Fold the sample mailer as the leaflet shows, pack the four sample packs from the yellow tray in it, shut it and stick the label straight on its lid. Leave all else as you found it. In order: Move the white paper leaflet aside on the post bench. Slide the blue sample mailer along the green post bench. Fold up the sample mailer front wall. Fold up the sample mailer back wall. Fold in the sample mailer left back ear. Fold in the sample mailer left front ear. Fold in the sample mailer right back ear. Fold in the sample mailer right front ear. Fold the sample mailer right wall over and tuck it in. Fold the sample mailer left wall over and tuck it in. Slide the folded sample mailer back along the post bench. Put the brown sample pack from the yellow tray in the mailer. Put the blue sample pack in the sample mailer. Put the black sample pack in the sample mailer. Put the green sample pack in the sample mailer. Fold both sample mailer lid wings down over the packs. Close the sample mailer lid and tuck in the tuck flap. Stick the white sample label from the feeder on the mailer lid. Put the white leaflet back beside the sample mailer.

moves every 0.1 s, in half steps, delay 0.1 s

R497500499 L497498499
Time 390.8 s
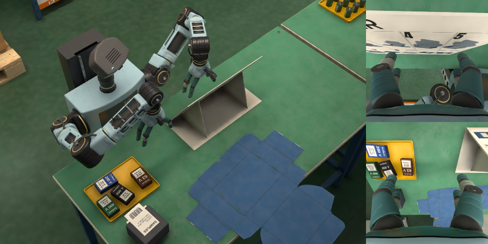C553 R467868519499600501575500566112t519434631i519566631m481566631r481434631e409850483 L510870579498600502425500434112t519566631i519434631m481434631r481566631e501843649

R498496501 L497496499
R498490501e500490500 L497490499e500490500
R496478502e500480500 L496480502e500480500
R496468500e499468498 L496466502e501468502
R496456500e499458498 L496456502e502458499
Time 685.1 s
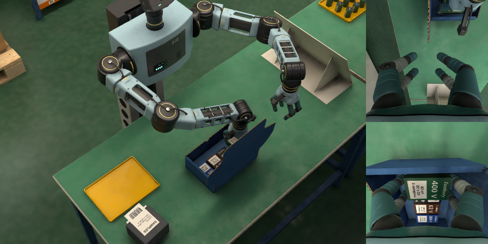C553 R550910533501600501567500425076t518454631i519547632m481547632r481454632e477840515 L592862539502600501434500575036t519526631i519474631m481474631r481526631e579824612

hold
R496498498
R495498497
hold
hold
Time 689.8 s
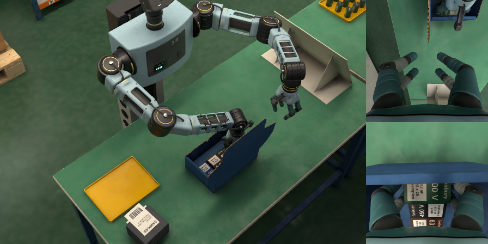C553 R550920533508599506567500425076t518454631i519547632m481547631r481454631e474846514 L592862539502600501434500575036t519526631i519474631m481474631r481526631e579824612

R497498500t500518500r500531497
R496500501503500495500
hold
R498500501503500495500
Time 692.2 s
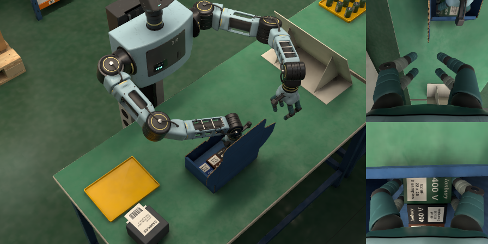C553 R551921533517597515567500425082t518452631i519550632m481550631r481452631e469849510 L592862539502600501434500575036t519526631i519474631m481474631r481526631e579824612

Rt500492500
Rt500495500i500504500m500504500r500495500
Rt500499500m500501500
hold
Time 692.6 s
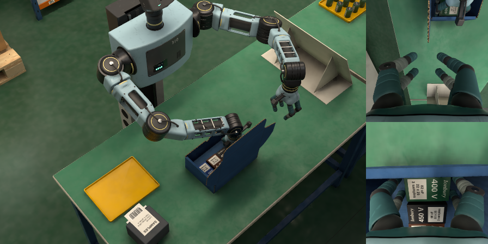C553 R551921533517597515567500425097t518443631i519556632m481556631r481444631e469849510 L592862539502600501434500575036t519526631i519474631m481474631r481526631e579824612

hold
R493478498
R490458495
R488436492
R485424489
R482412489e485458470
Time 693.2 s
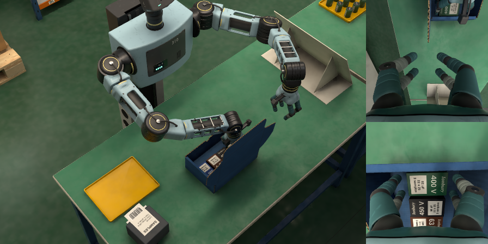C553 R549914532517597515567500425097t518443631i519556632m481556631r481444631e467845507 L592862539502600501434500575036t519526631i519474631m481474631r481526631e579824612

R476408484500496500500
R460420469503474497500
R440436451505448493500
R425450440506428492500
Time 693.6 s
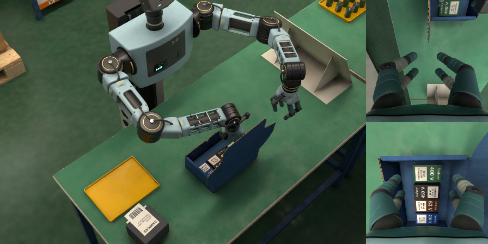C553 R545899528517597516572499431097t518443631i519556632m481556631r481444631e460839500 L592862539502600501434500575036t519526631i519474631m481474631r481526631e579824612

R423456434507420489500
R426458435507416489500
R430460434505416488500e441484474
R435458437504418486500
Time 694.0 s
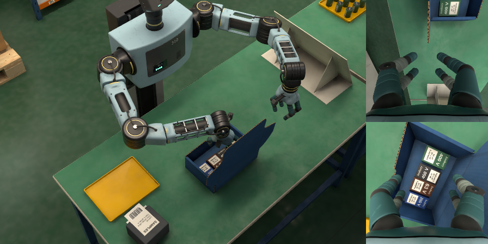C553 R533892518514595527595495470097t518443631i519556632m481556631r481444631e448837493 L592862539502600501434500575036t519526631i519474631m481474631r481526631e579824612

R438458440503418485500
R443460443501418483500
R448462445500418482500
R450464448500420482500 L494500500497500503500
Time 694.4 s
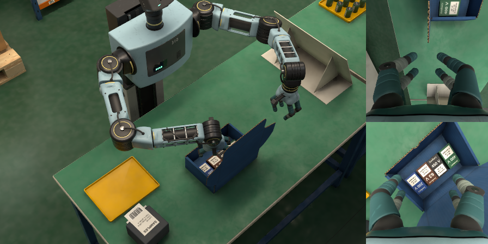C553 R523885508509594533597485517097t518443631i519556632m481556631r481444631e440835491 L592862539502600501434500575036t519526631i519474631m481474631r481526631e579824612

R451464449497420481500 L492502497497500505500
R456466451496420480500 L489502493494500508500
R460466453495420478500e482482494 L489502493495500510500
R464466455495420475500 L489502493495500510500
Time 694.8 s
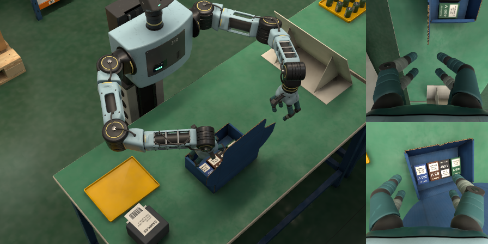C553 R516879499504594535577475559097t518443631i519556632m481556631r481444631e435833489 L590862538499600499434500575036t519526631i519474631m481474631r481526631e579825612

R469466458494422474500 L489502496495500510500
R474466457492422472500 L489500493494498508500
R478466459491424474500 L489500493494498508500
R480466459489424472500 L489502493494500508500
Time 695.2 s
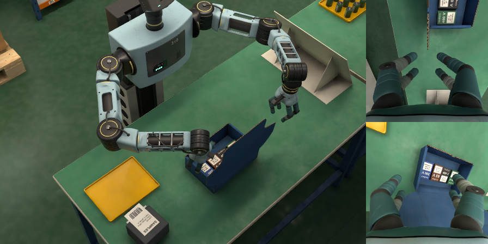C553 R510873492503594533538468587097t518443631i519556632m481556631r481444631e432831489 L589863536494600496434499575036t519526631i519474631m481474631r481526631e579826612

R483466459488424471500 L488502495493500511500
R487468464487424469500e487486498 L488502495493500511500
R490468467485426468500 L488502495493500511500
R494468468484426466500 L490502495494500508500
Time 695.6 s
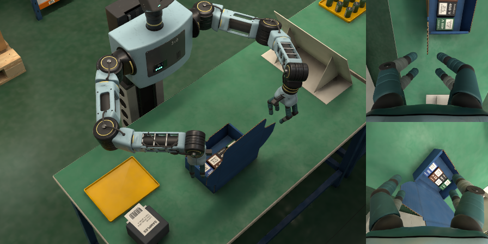C553 R508867485506596528490472596097t518443631i519556632m481556631r481444631e429829488 L587863535488599493434497575036t519526631i519474631m481474631r481526631e579828612

R497468469486428465500 L490502495494500508500
R501470470484428463500 L490502495494500508500
R507474471483432465500 L488502495495500510500
R522484473486452475500 L488502495495500510500
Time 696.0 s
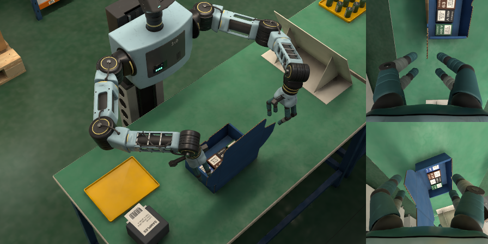C553 R507862480515596525447487584097t518443631i519556632m481556631r481444631e427828488 L585864533483598489434497575036t519526631i519474631m481474631r481526631e579829613

R536496474 L488504495495498510500
R547510478e554494504 L490504495494498508500
R548518480 L493504495494500508500
R534514487 L495502497495500507500
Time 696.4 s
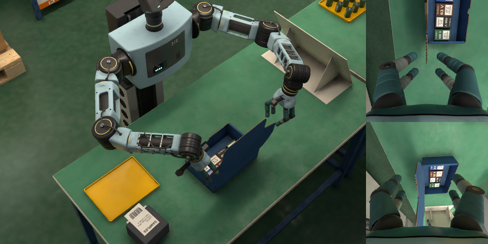C553 R513862475519595524433495574097t518443631i519556632m481556631r481444631e434828489 L583865532478597486434496575036t519526631i519474631m481474631r481526631e579830613

hold
R503502500
hold
hold
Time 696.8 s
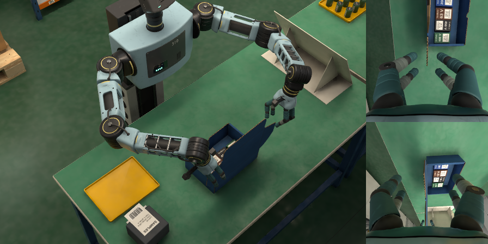C553 R517864473519595523433495575097t518443631i519556632m481556631r481444631e436828489 L583865531476596485434495575036t519526631i519474631m481474631r481526631e579831613

hold
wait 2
R498498504 L497500503
R500498506
hold
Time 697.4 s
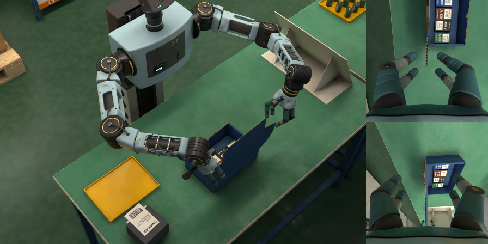C553 R517864474519595523434495575097t518443631i519556632m481556631r481444631e436828489 L583865531476596485434495575036t519526631i519474631m481474631r481526631e579831613

hold
hold
hold
R501512504t500511500i500490500m500489500r500511500 L496512501t500498500i500505499m500504500r500497500
R504524507 L493524498t500490498i500517495m500516496r500485496
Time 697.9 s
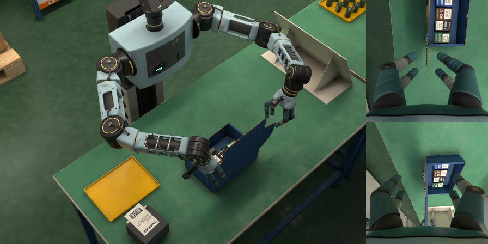C553 R517864474519595523434495575096t518444631i519556632m481556631r481444631e436828489 L583865531476596485434495575036t519526631i519474631m481474631r481526631e579831613

R506536510t500511500i500490500m500489500r500511500 L489534496t500497500i500506499m500506499r500495500
R508538512t500511499i500490499m500489499r500511499 L488536495t500488497i500518494m500518494r500482495
R508538512t500511500i500490500m500489500r500511500 L486538496t500503501i500493502m500494502r500505502
R508538512t500511500i500490500m500488500r500511500 L487538498
